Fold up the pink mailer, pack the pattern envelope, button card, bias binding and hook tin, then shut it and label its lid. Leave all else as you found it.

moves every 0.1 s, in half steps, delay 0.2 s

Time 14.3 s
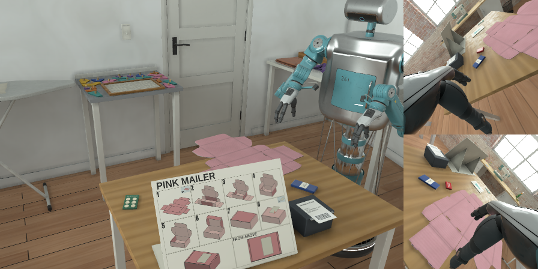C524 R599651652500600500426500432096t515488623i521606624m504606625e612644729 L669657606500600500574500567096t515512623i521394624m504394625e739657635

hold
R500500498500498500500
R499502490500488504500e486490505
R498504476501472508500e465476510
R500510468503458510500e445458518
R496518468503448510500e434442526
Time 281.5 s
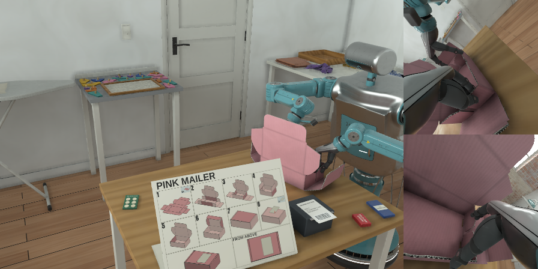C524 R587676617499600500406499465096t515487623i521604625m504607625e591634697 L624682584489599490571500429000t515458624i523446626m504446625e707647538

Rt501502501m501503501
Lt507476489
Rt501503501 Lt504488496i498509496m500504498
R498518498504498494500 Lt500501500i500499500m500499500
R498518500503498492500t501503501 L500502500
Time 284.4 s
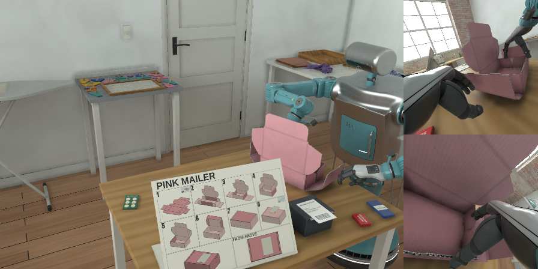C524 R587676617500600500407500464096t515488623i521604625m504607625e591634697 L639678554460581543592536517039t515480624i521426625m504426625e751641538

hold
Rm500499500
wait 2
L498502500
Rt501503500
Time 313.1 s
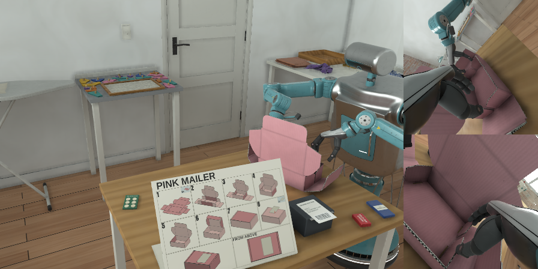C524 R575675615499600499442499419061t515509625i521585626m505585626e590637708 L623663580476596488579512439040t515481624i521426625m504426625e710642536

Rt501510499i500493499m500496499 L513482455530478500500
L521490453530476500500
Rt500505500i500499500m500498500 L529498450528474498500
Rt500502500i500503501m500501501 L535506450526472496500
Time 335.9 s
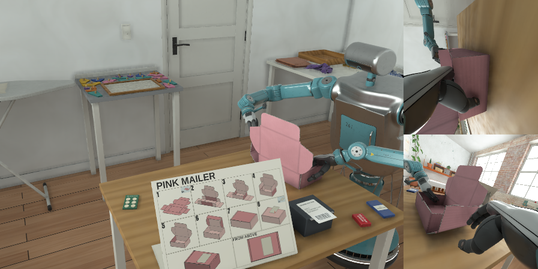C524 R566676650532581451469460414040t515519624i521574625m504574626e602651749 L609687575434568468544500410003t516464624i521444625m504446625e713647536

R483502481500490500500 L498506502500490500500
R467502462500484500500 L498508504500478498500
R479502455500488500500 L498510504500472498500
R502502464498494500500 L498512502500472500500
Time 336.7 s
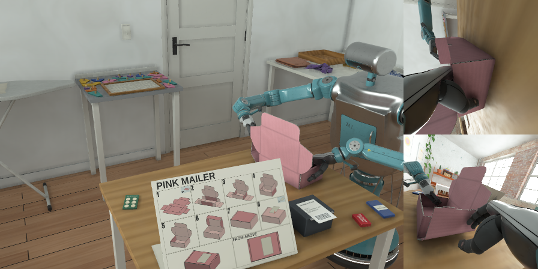C524 R564675640536580452481456412040t515519624i521574625m504574626e597654736 L609688576441567455561500421003t513464624i521446624m504445625e711653539

R501506484479478511500 Lt507475489
R501506484481478511500 L500528496
R501506482481478513500
R501504482479478513500
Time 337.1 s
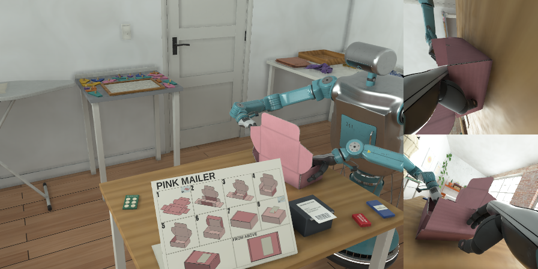C524 R565675636538575446500442419040t515519624i521574625m504574626e597659728 L609689576441567455561501421003t509464623i521446624m504445625e711655539

R501504482479478513500
R501506482481480513500
R501508480481480513500
R501510480481480515500i501501501
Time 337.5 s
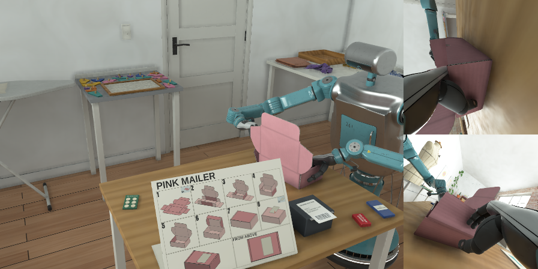C524 R565676633540570441519431430040t515519624i521574625m504574626e596661718 L609689576441567455561501421003t510464623i521446624m504445625e711655539

R501508480479482515500
R503508480481484513500
R510512473489490509500i500499500
R520514469496498506500
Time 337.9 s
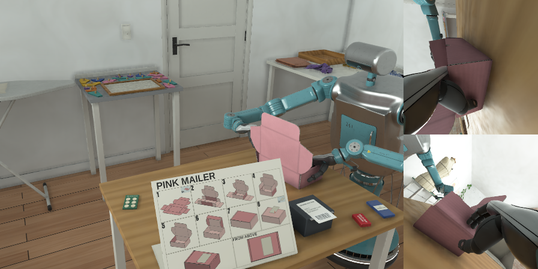C524 R566677629541565436535424446041t515519624i522575626m504574626e595660706 L609689576441567455561501421003t510464623i521446624m504445625e711655539

R518508475
R511500483i500497499
R509496485e499500508
R509494483e499498508
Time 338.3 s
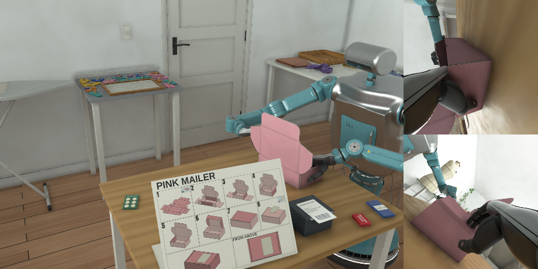C524 R570678624540564434540423449041t515519624i522575626m504575626e596661703 L609689576441567455561501421003t510464623i521446624m504445625e711655539

R509492483502500502500i499499500
R509494483506500504500
R509496481510500507500
R511498481515502511500i500501500
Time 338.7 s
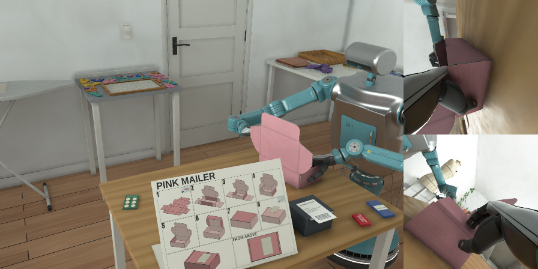C524 R572676621539565435540425448039t515519624i521573625m504574626e596661704 L609689576441567455561501421003t510464623i521446624m504445625e711655539

R511502483519504519500
R509506485524504525500
R507510488526502524500
R505510490526502522500
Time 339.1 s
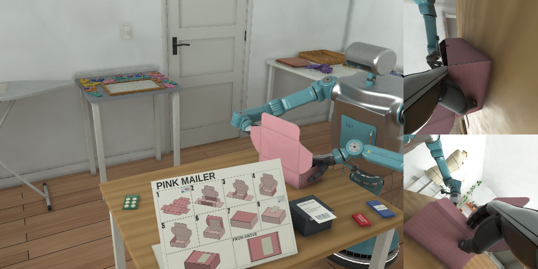C524 R574676618530577443547436439040t515519624i521574625m504574626e595660706 L609689576441567455561501421003t510464623i521446624m504445625e711655539

R503512492524502523500
R503510492520504525500
R506510494514504527500
R504510496508506526500i501500500
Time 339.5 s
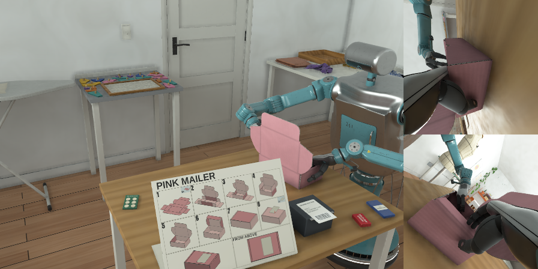C524 R575678617515589458555457428040t515519624i521574625m504574626e593655708 L609689576441567455561501421003t510464623i521446624m504445625e711655539

R502508498503504514500
Re499494508
hold
hold
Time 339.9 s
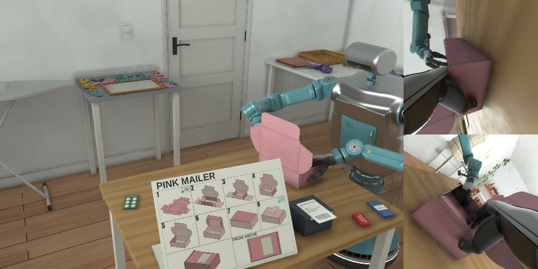C524 R576679616501593462558469425040t515519624i521574625m504574626e593653711 L609689576441567455561501421003t510464623i521446624m504445625e711655539

R500508498503502512500
R502512498503504522500
R504514496506504528500i500499501 L500524496
R504514496506504526500
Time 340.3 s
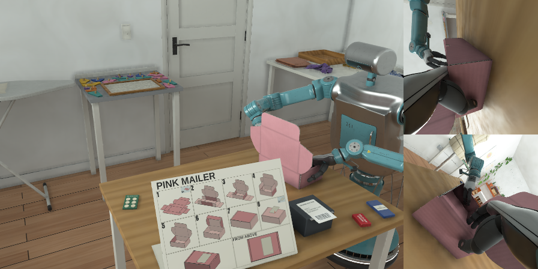C524 R576680616495593463559473424040t515519624i522575625m504574626e593652712 L609689576441567455561501421003t510464623i521446624m504445625e711655539

R502510496503502516500i499499500
R498506498502500506500
Rt500501500
hold
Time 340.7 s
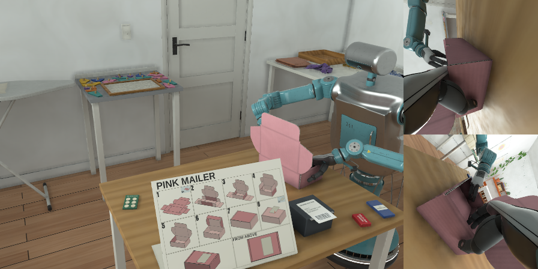C524 R576682616481592466560484422040t515519624i521574626m504574626e592651715 L609689576441567455561501421003t510464623i521446624m504445625e711655539

R498504498500500502500
R500508498503502512500
R502514498505502522500
R502516498504502528500t500501500
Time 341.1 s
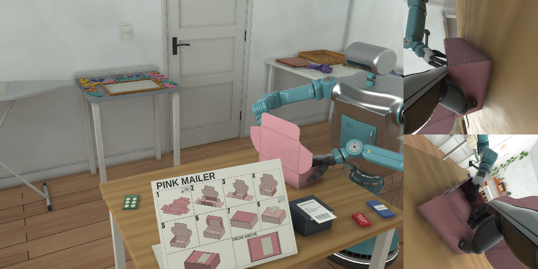C524 R576682616479592467561486422040t515519624i521574625m504574626e592651715 L609689576441567455561501421003t510464623i521446624m504445625e711655539

R504516498502500530500
R504514498500500530500i501499500
R502514498498500526500
R500510498499500514500
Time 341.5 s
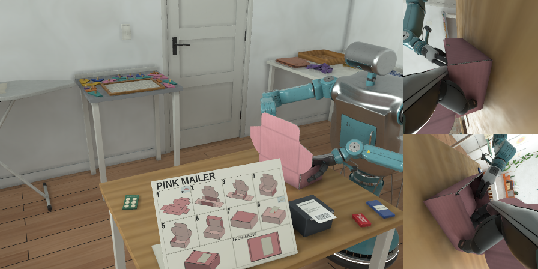C524 R576684616460586469561500421040t515519624i521574625m504574626e592650717 L609689576441567455561501421003t510464623i521446624m504445625e711655539

hold
R498502498500500500500i500499500
hold
hold
R494508504491500509500m500496500
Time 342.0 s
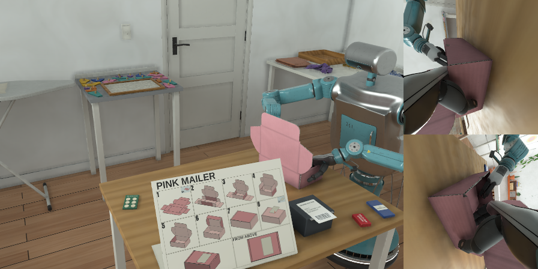C524 R576685616452582468561505421040t515519624i521574625m504574626e592651719 L609689576441567455561501421003t510464623i521446624m504445625e711655539

R493512509481500515500m500494500
R491512513477500518500e511514545
R489512511479500517500t500499500i500499500m500494500
R491512509487500511500i500499500m500494500
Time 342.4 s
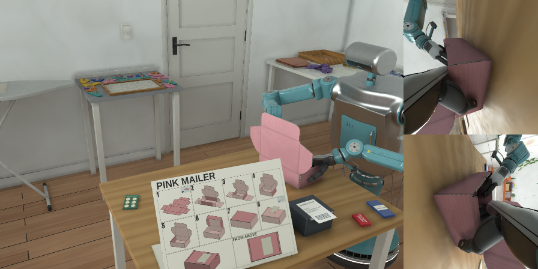C524 R576686617446575461561502420038t515520624i521574625m504570626e593653723 L609689576441567455561501421003t510464623i521446624m504445625e711655539

R492512505t500502500i500498500m500499500
R492514503t500509499i500494499m500497498
R494520502t501515497i499491498m500495497
R494524502t501515497i499490498
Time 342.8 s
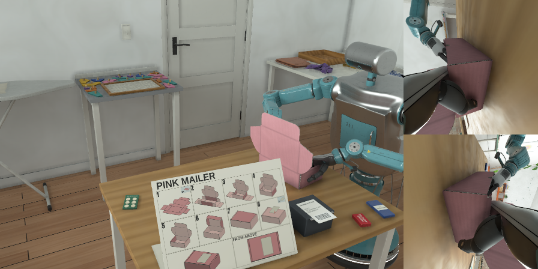C524 R574687618442568455561500421036t515520624i521575626m504568626e595655728 L609689576441567455561501421003t510464623i521446624m504445625e711655539

R494526502t501512497i500490498m500493498
Rm500494499
R496520502i500493499
Rt501507498i500493499m500495499
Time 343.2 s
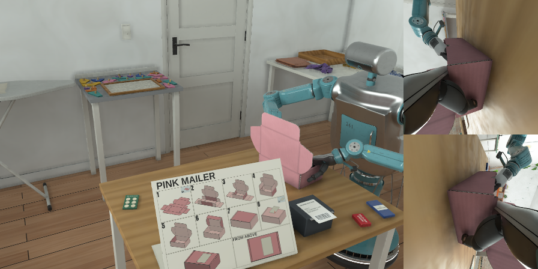C524 R574689618442567455561499420018t515533622i521568624m504564624e596656729 L609689576441567455561501421003t510464623i521446624m504445625e711655539

Rm500495499
R494518502502500500500t502508498i500494499m501495499
Ri500494499m501495499
Rt503509498m501494499
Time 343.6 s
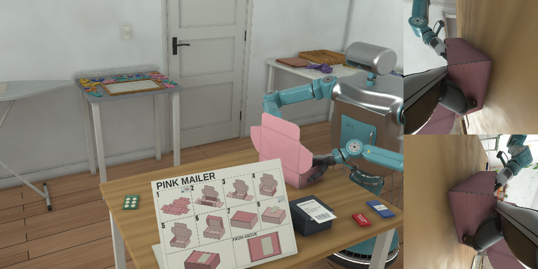C524 R574689618442568456560500420016t514533622i521565624m504563624e596656728 L609689576441567455561501421003t510464623i521446624m504445625e711655539

Ri500494499m500494499
hold
hold
R496522500504500502500
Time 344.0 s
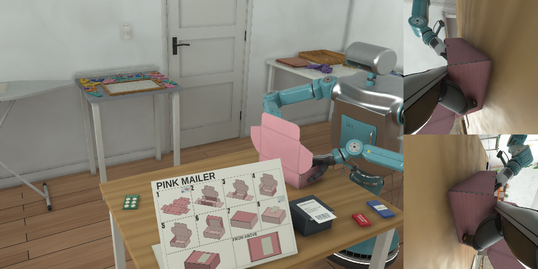C524 R574689619441568456560500420014t515534622i521564625m504562625e596656728 L609689576441567455561501421003t510464623i521446624m504445625e711655539

R494526500506500504500t503508498
R494530502508498505500t503507499i500497499
R494534504510498507500t501505499i500497499m500497499
Rt501506499i500496499m500496499
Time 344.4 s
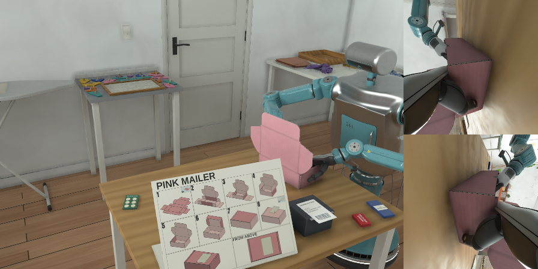C524 R574690619440568458560503420012t515534622i521562624m504560625e595656728 L609689576441567455561501421003t510464623i521446624m504445625e711655539

hold
hold
Rm500497500
hold
